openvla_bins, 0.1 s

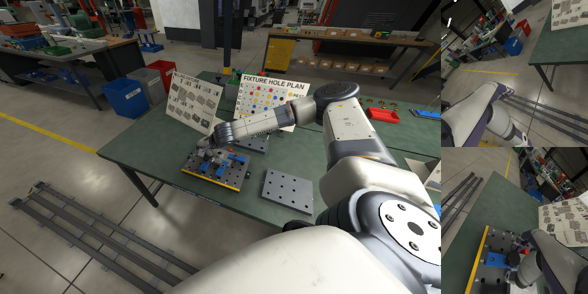R -67 48 691, 1 69 73, -73 -49 48, 44, tips 15 17 124, 24 76 125, 6 76 125, -10 40 66, -22 39 59. L -579 173 218, 0 69 73, 47 64 -61, 96, tips 15 12 123, 21 -106 124, 4 -106 125, -13 -107 122, -28 -104 102. Base. Head -28 47. Camera 1492, 0 -69 -73

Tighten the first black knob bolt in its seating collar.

128 128 128 127 112 111 119 128 128 128 128 128 128 128 128 128 128 128 128 128 128 128 128 128 128 128 128 128 255 128 128 128 128 128 128 128 128 128 128 128 128 128 128 128 128 128 128 128 128
